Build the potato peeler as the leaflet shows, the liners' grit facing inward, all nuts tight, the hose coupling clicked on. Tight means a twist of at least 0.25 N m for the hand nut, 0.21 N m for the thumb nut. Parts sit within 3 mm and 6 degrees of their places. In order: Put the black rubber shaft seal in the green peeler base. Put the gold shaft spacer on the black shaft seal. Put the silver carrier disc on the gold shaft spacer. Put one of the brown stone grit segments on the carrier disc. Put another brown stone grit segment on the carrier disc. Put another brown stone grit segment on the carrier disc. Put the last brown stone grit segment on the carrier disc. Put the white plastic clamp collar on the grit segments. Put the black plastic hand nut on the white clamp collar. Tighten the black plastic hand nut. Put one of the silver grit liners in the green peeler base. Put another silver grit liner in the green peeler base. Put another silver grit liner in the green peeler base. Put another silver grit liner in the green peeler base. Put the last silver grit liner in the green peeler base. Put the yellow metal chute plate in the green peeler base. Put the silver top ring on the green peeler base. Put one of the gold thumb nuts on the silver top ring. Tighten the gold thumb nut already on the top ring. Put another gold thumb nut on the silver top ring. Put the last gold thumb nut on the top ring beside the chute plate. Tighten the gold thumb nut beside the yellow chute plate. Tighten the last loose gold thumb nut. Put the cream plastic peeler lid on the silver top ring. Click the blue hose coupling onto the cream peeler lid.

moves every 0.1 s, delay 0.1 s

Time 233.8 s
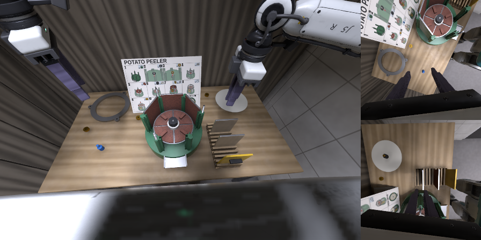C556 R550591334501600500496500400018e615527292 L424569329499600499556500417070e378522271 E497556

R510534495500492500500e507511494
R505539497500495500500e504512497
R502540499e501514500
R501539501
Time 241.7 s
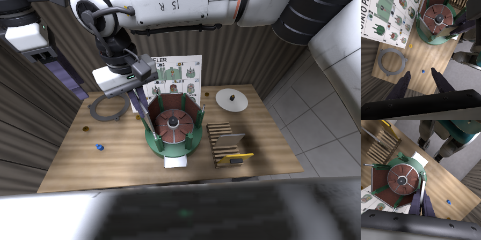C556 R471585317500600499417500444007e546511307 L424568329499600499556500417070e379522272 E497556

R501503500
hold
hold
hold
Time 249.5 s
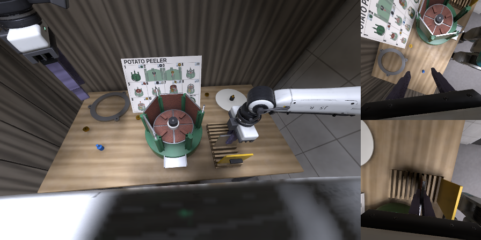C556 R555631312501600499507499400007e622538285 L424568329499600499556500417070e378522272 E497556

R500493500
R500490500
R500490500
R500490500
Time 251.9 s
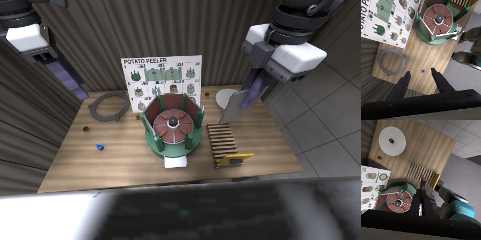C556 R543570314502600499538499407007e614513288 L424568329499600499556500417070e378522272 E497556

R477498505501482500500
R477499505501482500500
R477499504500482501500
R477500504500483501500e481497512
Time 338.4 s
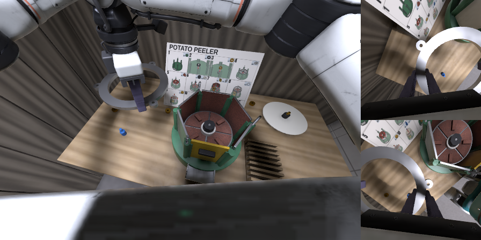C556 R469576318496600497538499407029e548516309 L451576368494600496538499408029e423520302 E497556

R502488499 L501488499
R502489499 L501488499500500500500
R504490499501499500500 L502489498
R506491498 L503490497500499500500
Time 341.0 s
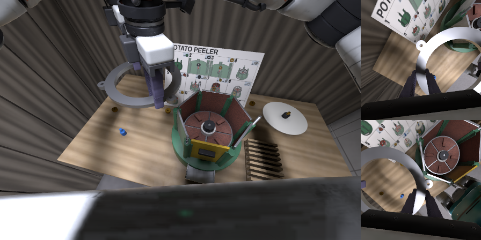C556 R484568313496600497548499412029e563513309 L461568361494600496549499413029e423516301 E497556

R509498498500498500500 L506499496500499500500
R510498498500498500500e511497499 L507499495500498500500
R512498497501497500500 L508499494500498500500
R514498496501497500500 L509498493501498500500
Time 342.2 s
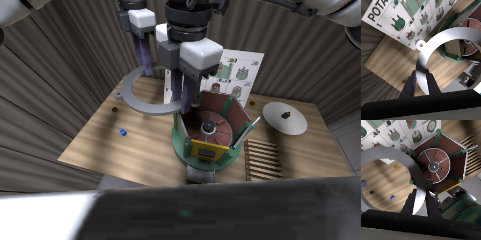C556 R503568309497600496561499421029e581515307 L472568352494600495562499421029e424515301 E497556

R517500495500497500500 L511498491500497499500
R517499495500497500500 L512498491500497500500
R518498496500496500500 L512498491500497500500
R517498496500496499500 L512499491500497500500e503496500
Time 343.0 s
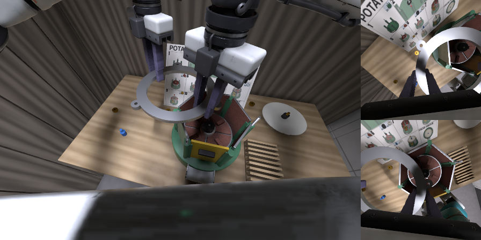C556 R518568305497600496570499429029e595518303 L482568345495600494570499429029e427514302 E497556

R516498497500496500500 L513498490500497500500
R516499496500496500500 L513499490500497500500
R515499496500496500500 L513499490500497500500
R515499497500496500500 L513499490500497500500
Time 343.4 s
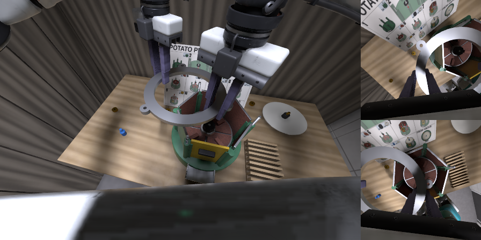C556 R525568303497600496574499433029e602520300 L487568341495600494575499433029e429514302 E497556

R515499498500496500500e514500491 L513499490500497500500
R516499498500496500500 L513499490500497499500
R516498497500496500500 L513499489500497499500
R515498497500497500500 L512499489500497500500
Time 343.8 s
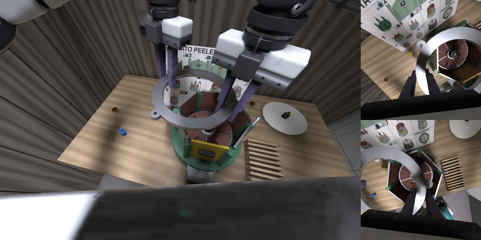C556 R532568302498600496578499438029e608521296 L492568337496600494579499438029e431513302 E497556

R515498498500497500500 L512498490500497500500
R515499498500497500500 L512499491500497500500
R513499498500497500500 L511499491500498500500
R512499498500497500500 L510499492500498500500
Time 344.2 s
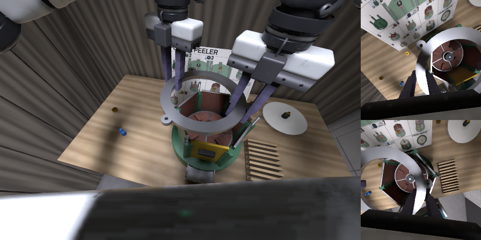C556 R539568300498600496582499442029e614522291 L497568333496600493582499443029e434513302 E497556

R511498498500498500500 L510498493500498500500
R510499498500498500500 L509498493500499500500e504495499
R509499498500498500500 L508499493500499500500e503495499
R509499498500498500500 L507499493500499499500e503498499
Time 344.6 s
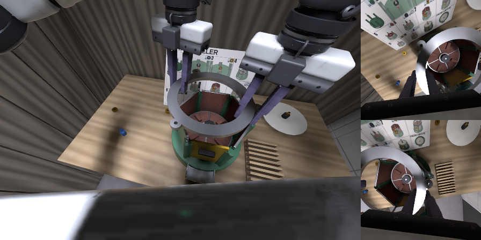C556 R544569299498600496584500446029e618524288 L501568330496600493584500446029e436512302 E497556

R508499498500498500500 L506499494500499500500
R507499499 L506498495500499500500
R506499499500499500500 L505499496
R504501499500499499500 L504501496500500500500
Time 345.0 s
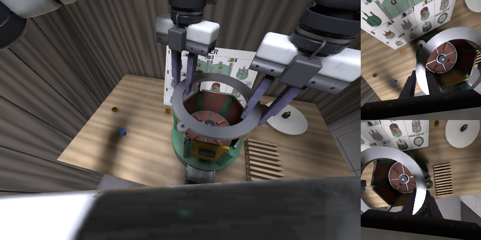C556 R548568298498600496586500448029e620524285 L504568328496600493586500449029e437511302 E497556

R503502500 L503502496500500499500
R502503500500499500500 L503503497500500500500
R501503501 L502504498
R500504501 L501505499
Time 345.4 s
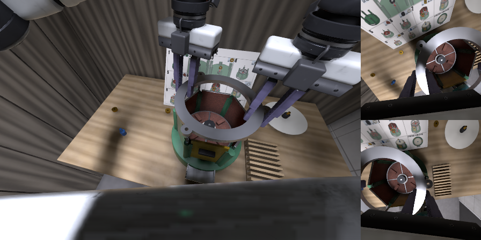C556 R550569298498600496586499450029e621525284 L505569327497600493587500450029e438512302 E497556

R499504501 L500505500
R499504501 L501505500
R499504500 L501504500
R499503500500500500500 L501504499
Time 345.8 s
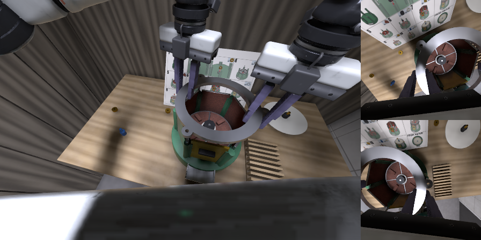C556 R550572298498600496586499449029e622526284 L505572327497600493587499450029e438513303 E497556

R499502500 L500503499
hold
hold
hold
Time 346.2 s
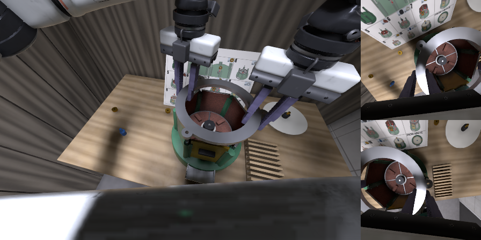C556 R550573298499600495586499449029e622527284 L505573327497600493586499450029e437514303 E497556

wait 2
R499499501 L500499500501500500500
R500500501
R500500501501500500500 L501500499
R500500501e502497498 L501499499501500500500
R500500502501499500500
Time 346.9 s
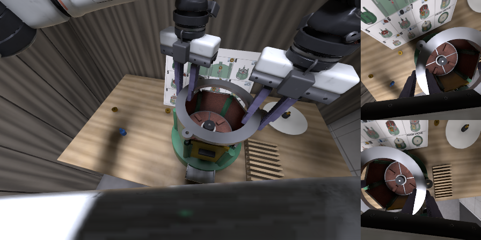C556 R550573298499600496587499450029e622527283 L505573327497600494587500450029e437514303 E497556

R500500502 L501499500501500500500
R500500501
hold
L500499499
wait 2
R499499499
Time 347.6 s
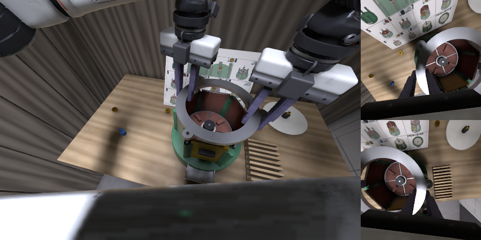C556 R550574299499600497587500451029e622527283 L505573327497600495587500451029e437513303 E497556

L500500499500501499500
R499500499 L500501500
R500501500 L500501500
R500502500500500500500 L501502500
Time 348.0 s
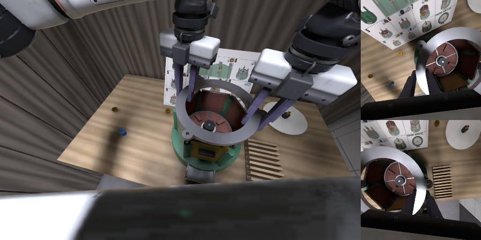C556 R550574298499600497587499450029e622527283 L505574327497600495587500451029e437514303 E497556

R500502499 L501502499
R499502499 L500501499
R499501500 L499501500
R499501500 L500501500
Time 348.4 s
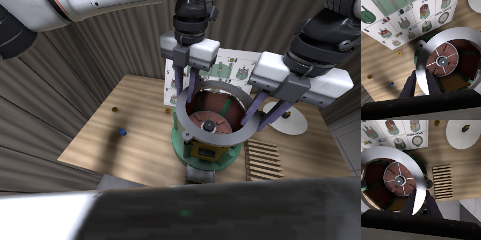C556 R550575298499600497587499450029e622527283 L505575327497600495587500451029e436515303 E497556

R499501500 L500501499
hold
hold
hold
R499502500 L500501500
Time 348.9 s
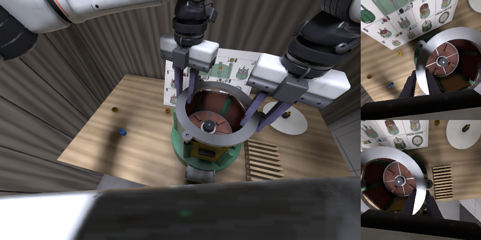C556 R550576298499600497587499450029e622527283 L505576327498600495587500451029e436515303 E497556

R499504500 L500504500
R499505500 L500505499
R499505500 L500505499
R499506499 L500505498
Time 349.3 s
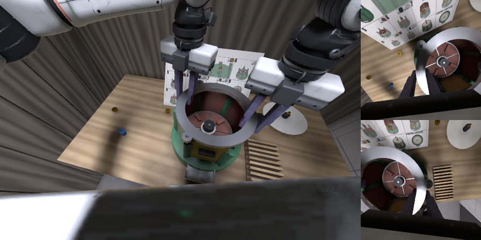C556 R550578298499600497587499450029e623528283 L505578327498600495587499451029e436516304 E497556

R500506499 L500505498
R500505500 L500504499
R500504500 L500504499500501500500
R499503500 L500503499
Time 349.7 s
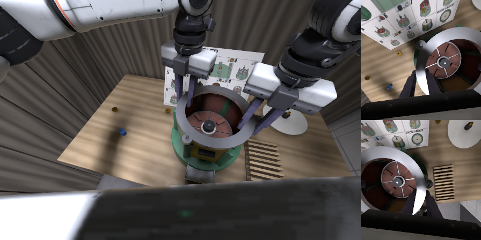C556 R550581298499600497587499450029e623530283 L505581327497600495587500451029e436518304 E497556

R499502500 L500502499
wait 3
R499501500500500500515 L500501499500500500515
hold
hold
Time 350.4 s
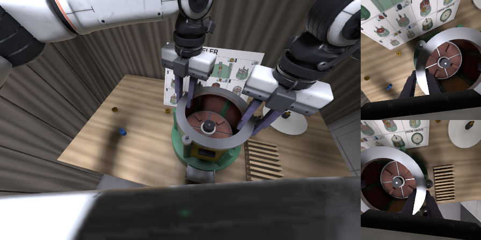C556 R550582298499600497587499450029e623530283 L505581327497600495587500451029e436518304 E497556

hold
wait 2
R501500500
hold
hold
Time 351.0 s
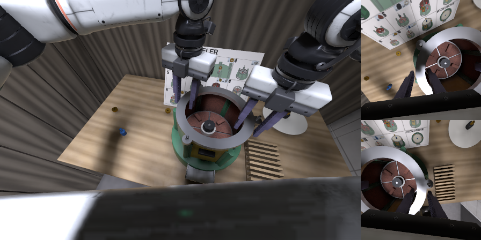C556 R550582298499600497587499450044e623530283 L505582327497600495587500451044e436518304 E497556

hold
R500495500 L500494501501500499500
R500489500501500499500 L500487501
R499481501502500499500 L499480500501500499500e499487497
R500477501 L499476500502500500500
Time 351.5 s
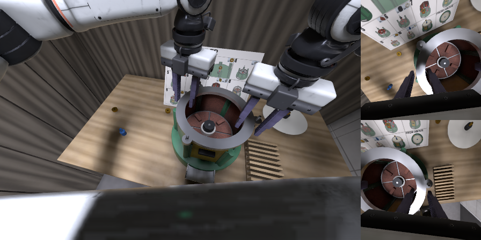C556 R550579299500600498587499450044e622528283 L505578327499600496587499451044e435515303 E497556

R502476502502500499500 L499476502502499500500
R505479503502501499500 L499478503502498499500
R510485506501502499500 L498485505501495499500
R515491510500502500500 L496492506500492500500
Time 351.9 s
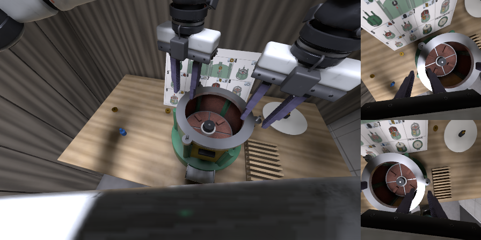C556 R552569300501600501586500449044e622525283 L505568328500600499588500453044e435511302 E497556

R520495515500503500500 L494498509500490500500
R524498517500504499500 L493500511500488500500
R529499521500505500500e510502485 L491501513500485500500
R534499524500506500500e512502483 L490501514500483500500
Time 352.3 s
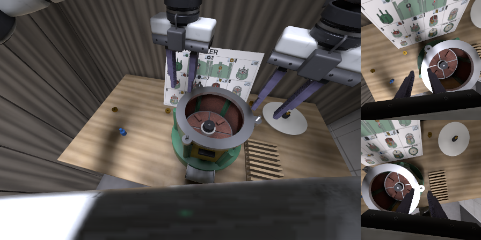C556 R563567308501600500583500444044e627526277 L501567333500600499596500472044e434511302 E497556

R537500526501506500500 L490501515501482500500
R537501527501506499500 L490502515501482500500
R536501526500506499500 L490503516500482500500
R533500525500505499500 L490502516500482500500
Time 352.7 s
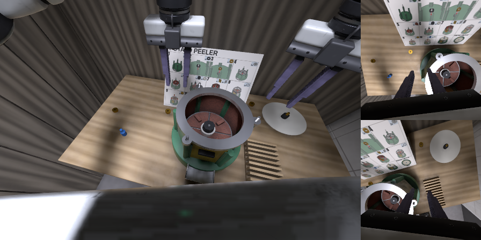C556 R577568318500600500578500438044e630529272 L497569338500600499600500495044e432512302 E497556

R529500522501505499500 L490501516500482500500
R525499518501504499500 L489501515500482500500
R520499515501503499500 L489501515500482501500e501498499
R515500512501503499500 L490501515500482501500e502497498
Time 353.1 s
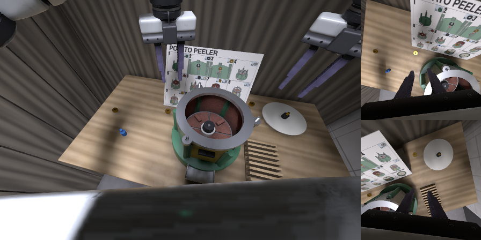C556 R589568327501600500574500432044e630530272 L492569345500600499597500523044e432512302 E497556

R511500509 L491500515500483500500
R507500506500501500500 L490501514501483500500
R503500503 L491502513501484500500
L492505512500485500500
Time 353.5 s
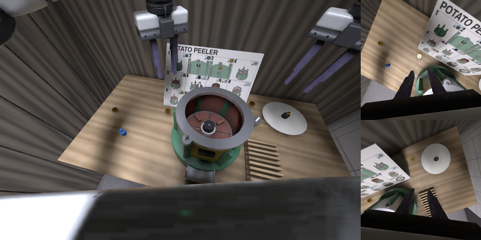C556 R593567330501600500572500431044e630529272 L488569351500600499588500548044e432511302 E497556

L493512511500487500500
L493521510500488500500
L494529507500491500500
L497535504501495500500
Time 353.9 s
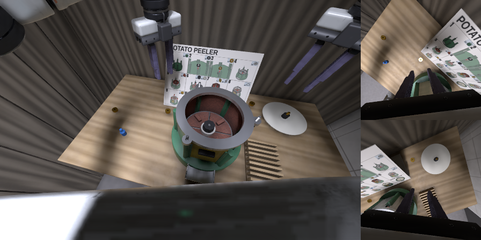C556 R593567330501600500572500431044e630529272 L485576356501600499576500564044e432516303 E497556

L500539502e496515503
L500542500e498516503
Re500497499 L500544499e498520504
L499545500e497522503
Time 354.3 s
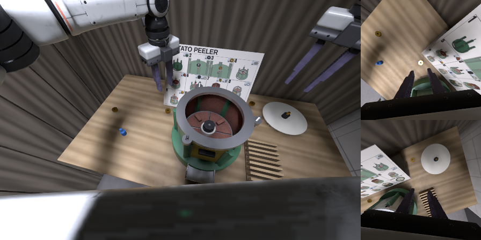C556 R593567330501600500572500431044e630528272 L484593356500600500575500566044e431523305 E497556

L499544501e500522503
L500542502e502522502
R500500500 L501538501e505518502
L501533500500500500500e504517501
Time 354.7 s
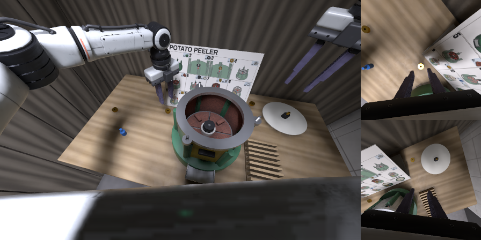C556 R593567330501600500572500431044e630529272 L484613357500600499575500566044e432533306 E497556

L500526500e502515500
L500520500
L499515500
L500509500
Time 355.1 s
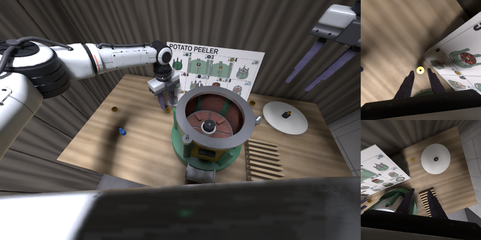C556 R593566330501600500572500431044e630528272 L484623357500600499575500566044e433538306 E497556

L500504500
hold
hold
hold
L500505500
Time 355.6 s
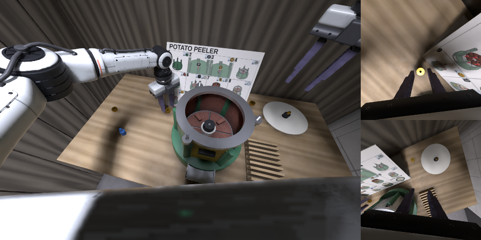C556 R593566330501600500572500431044e630528272 L484624357500600500575500566044e433538306 E497556

L500509499
L500513499
L500513500
L500511499
